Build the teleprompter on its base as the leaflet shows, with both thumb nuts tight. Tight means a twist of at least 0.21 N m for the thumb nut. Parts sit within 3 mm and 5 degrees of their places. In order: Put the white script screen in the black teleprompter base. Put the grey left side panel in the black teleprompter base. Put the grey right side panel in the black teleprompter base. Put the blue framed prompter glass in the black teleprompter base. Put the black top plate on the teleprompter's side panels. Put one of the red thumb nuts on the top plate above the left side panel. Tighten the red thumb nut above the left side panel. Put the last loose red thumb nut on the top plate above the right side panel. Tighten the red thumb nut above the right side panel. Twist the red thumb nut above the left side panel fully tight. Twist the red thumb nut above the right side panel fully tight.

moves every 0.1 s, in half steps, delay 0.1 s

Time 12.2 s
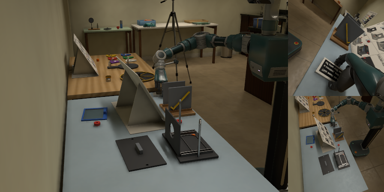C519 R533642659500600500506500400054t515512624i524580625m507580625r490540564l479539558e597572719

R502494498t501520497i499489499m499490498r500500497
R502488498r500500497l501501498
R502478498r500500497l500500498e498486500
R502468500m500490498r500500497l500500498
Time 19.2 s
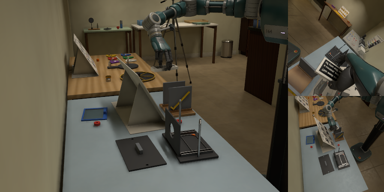C519 R528582582500600500541500409053t515512625i524580626m506580625r490543556l478542551e568517662

R510500475500512500500
R521504440500532500500
R531508409500550500500
R536510395500558500500e485472465
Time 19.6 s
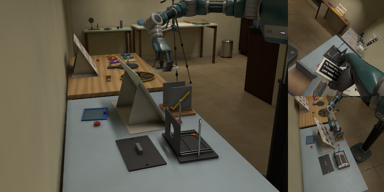C519 R530583574500600500528500404053t514512625i524580626m507580625r490543556l478542551e567516660

R536510393500560500500
R534508399500556500500e481444435
R533508407500552500500e484432421
R530506415498546500500t502520497
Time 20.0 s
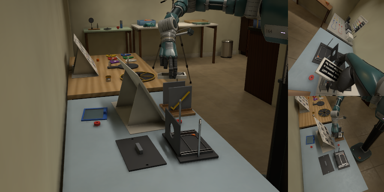C519 R537585554501600501488501401053t514512625i524580626m507580625r490543556l478542551e563505647

R528504424498542500500e491448410
R528506426500542500500e492478422
R530508419500546500500e486522429
R531510409500552500500e484550425
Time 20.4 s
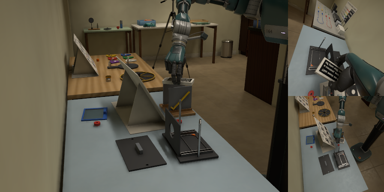C519 R542587538501600501459501409053t515512625i524580626m507580625r490543556l478542551e561500631

R532514401498558500500e489552405
R534522395498562500500e499544380
R534540399498564500500e510546369
R531562411500564500500e520562370
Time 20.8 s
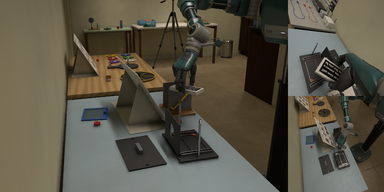C519 R548591518502600500427501432053t515512625i524580626m507580625r490543556l478542551e561509608

R523586436500564500500e527576384
R515602457500562500500e534586401
R508612479500548502500e534586425
R505612492500530502500e531590455
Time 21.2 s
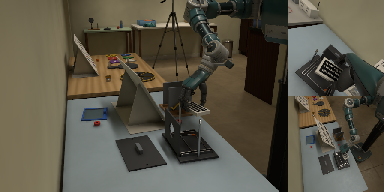C519 R552609505502600499405501469053t515512625i524580626m507580625r490543556l478542551e567525588

R502604502500514500500e525592480
R500592504
R498558502
R502524500498500502500
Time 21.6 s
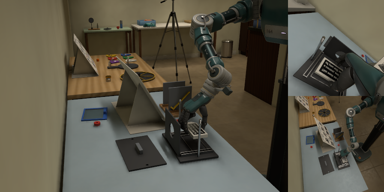C519 R552629505502600499403502478053t515512625i524580626m507580625r490543556l478542551e571540585

R502502500
hold
Rt503521497i498489499
hold
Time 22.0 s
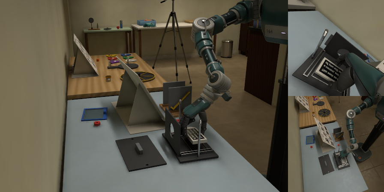C519 R552631505501600498402501478053t515512625i524580626m507580625r490543556l478542551e571541585

hold
hold
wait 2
R502498502t500520497
hold
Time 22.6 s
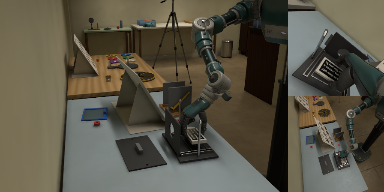C519 R552631505501600498402501478053t516512625i523580626m506580625r490543556l478542551e571541585

hold
hold
R502514502500496500500
R502528506500492498500
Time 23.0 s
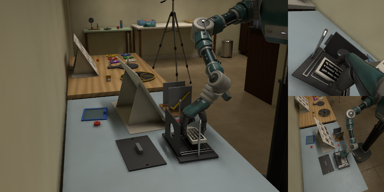C519 R552632505501600498403501477053t515512625i523580626m506580625r490543556l478542551e571541585

R502532506
R502522504
R502516500
R504512500
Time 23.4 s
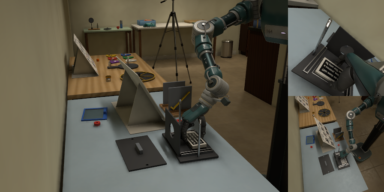C519 R552637506502600498403502474053t515512625i523580626m506580625r490543556l478542551e572545586

R502508500
hold
R502502500500498500500
hold
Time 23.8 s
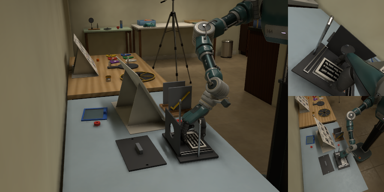C519 R552638506502600498403501474053t516512625i523579626m506579625r490543556l478542551e573545585

Rt499521497i500490499
hold
Rt499516498i500492499m500494499
Rt500505500i500497500m500498500
Rt500499500i500501500m500501500
Rt500499500
R504502502t500499500i499502500m500502500
Rt500498500i499503500m500503500
Rt500495500i500507500m500506500r500499501l500499501
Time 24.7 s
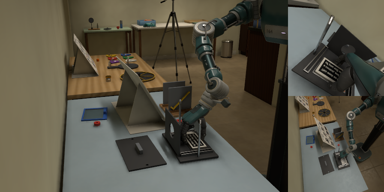C519 R552638506502600498404501474059t516509625i522582626m506582625r490543556l478542551e573545586

Rt499494500i501509500m500509500r500499502
R502500500t499497500i501506500m500506501r500498506l500499504
Ri501501499m500502500r500499504
Rr500499507l501499506
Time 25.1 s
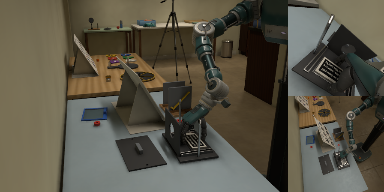C519 R552638506502600498404501474071t515504625i523590626m506590625r490541561l478540554e573546586

Ri500499500
Rr500499503l501499504
Rr500500501
Rl500500501
R502492500t500502500i500498500m500497500
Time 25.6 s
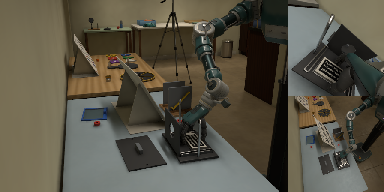C519 R552638506502600498404501474070t515504625i524589626m506589625r490540566l479539560e573546586

R502462500t500507500i500492500m500492500e490474499
R502424500t500511500i500489500m500488500e479450508
R502396500t500510500i500489500m500488500e473434514
R504384502502498500500t500510500i500495500m500495500e474428522
